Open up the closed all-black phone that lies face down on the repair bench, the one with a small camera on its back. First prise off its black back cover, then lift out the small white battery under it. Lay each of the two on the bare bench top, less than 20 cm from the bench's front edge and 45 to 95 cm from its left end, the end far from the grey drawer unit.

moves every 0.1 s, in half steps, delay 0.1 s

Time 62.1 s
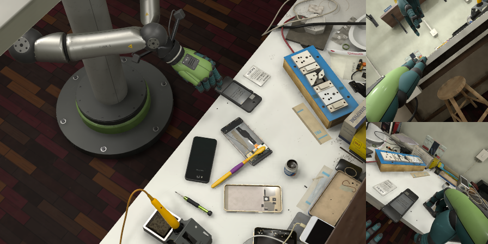C558 R491809474518598505588486455044t515507624i515587625m506544574r490540566l478540559e375765477 L487856508550572452448570550029t555396574i527357597m504347602r482355598l460377585e448799620

R410480449485490498500 L497492505511500509500
R415480452485490500500e410462472 L495482510518500520500
R426484461489492499500e424462476 L495474510521502523500e479504529
R442486467491494498500 L496472507524502524500e502502520
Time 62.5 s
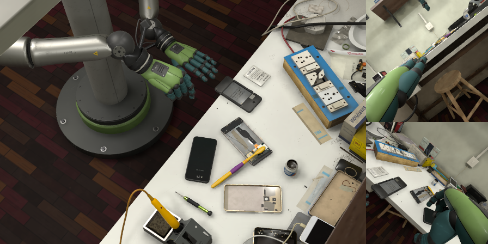C558 R474805464519598496591481462044t515507624i515587625m506544574r490540566l478540559e360760472 L486854510542581459442559556029t555396574i527357597m504347602r482355598l460377585e445800623

R460492478494496500500 L498472507524502524500e514500511
R475494485 L495474506523504522500
R488498493500498500500 L495484504515504514500
R497500497
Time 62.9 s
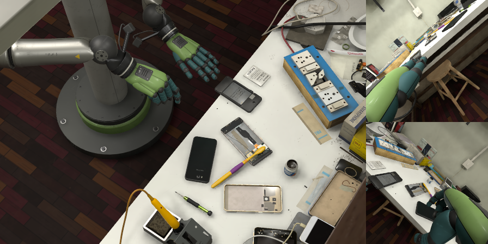C558 R466804460520598493591479465044t515507624i515587625m506544574r490540566l478540559e349755470 L484848512526593473435538566029t555396574i527357597m504347602r482355598l460377585e447800626

hold
hold
L507502494
L513502488
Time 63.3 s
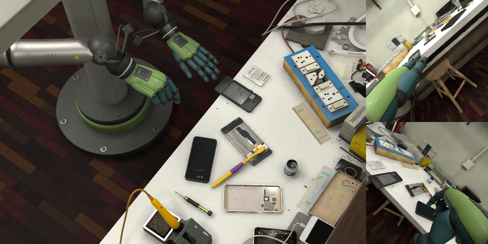C558 R466804459520598493591479465044t515507624i515587625m506544574r490540566l478540559e349755470 L484848512526593473435537566029t555396574i527357597m504347602r482355598l460377585e447800626

R500500500 L516500485
L517498487
L517498487
L518500484
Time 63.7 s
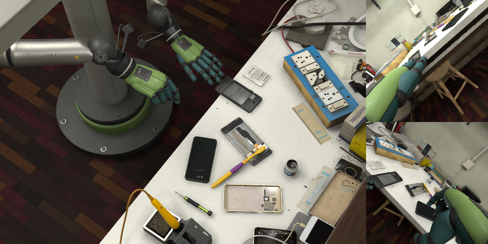C558 R466804460520598493591479465044t515507624i515587625m506544574r490540566l478540559e349755470 L488848508526593473435537566029t555396574i527357597m504347602r482355598l460377585e450799622

L520500484
L518500484499498498500
L516500485
L516500485500500500500
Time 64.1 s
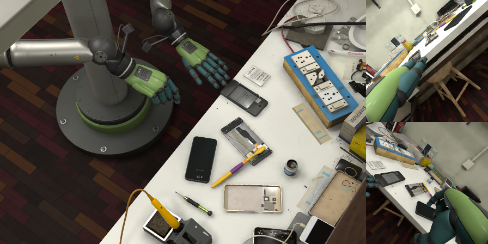C558 R466804459520598493591479465044t515507624i515587625m506544574r490540566l478540559e349755470 L492848505527593473435538566029t555396574i527357597m504347602r482355598l460377585e451798619

L515500487
L510500491m500501501
L505500496
L502500499
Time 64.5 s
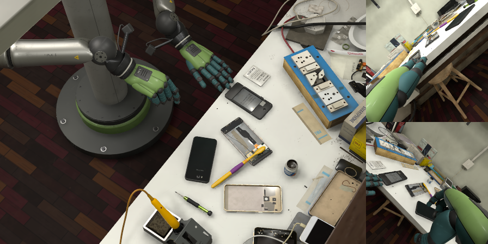C558 R466804459520598493591479465044t515507624i515587625m506544574r490540566l478540559e349755470 L495848503527593473435538566029t555396574i527357597m504347602r482355598l460377585e453797615

Lm500499500
hold
hold
L478494523
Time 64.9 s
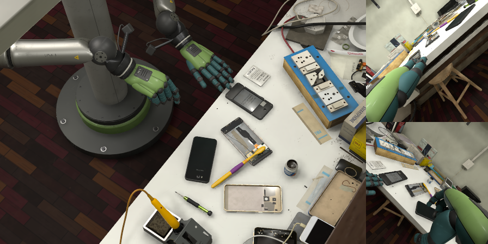C558 R466804459520598494591479465044t515507624i515587625m506544574r490540566l478540559e349755470 L495848503527593473435538566030t555396574i527357597m505346602r482355598l460377585e453797615

L457486546m500500499
L461478559e487510569
R500500500 L474472562m500500499
L480468566m499500500
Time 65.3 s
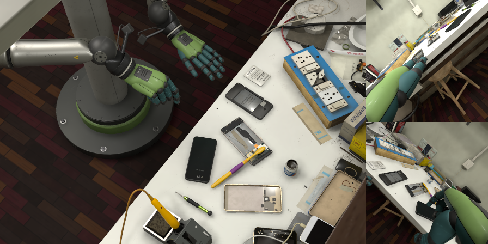C558 R466804459520598494591479465044t515507624i515587625m506544574r490540566l478540559e349755470 L488844513527593473435538566030t555396574i527357597m505346601r482355598l460377585e450799625

L481468564m500500501
L488478545
L495488524
hold
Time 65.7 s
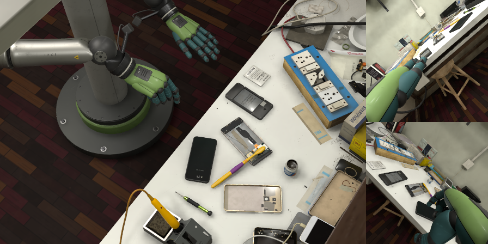C558 R466804460520598494591479465044t515507624i515587625m506544574r490540566l478540559e349755470 L484838524527593473435538566030t555396574i527357597m504346602r482355598l460377585e448799639

Lm500499499
L500500500
hold
Lm500499499
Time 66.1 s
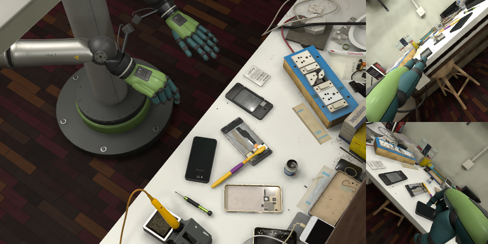C558 R466804460520598493591479465044t515507624i515587625m506544574r490540566l478540559e349755470 L484838525527593473435538566030t555396574i527357597m504345601r482355598l460377585e448799640

hold
hold
hold
hold
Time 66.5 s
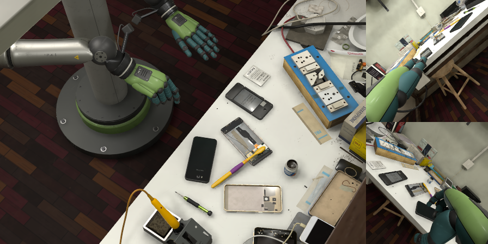C558 R466804460520598493591479465044t515507624i515587625m506544574r490540566l478540559e349755470 L484838525527593473435538566031t555396574i527357597m504345600r482355598l460377585e448799640

done
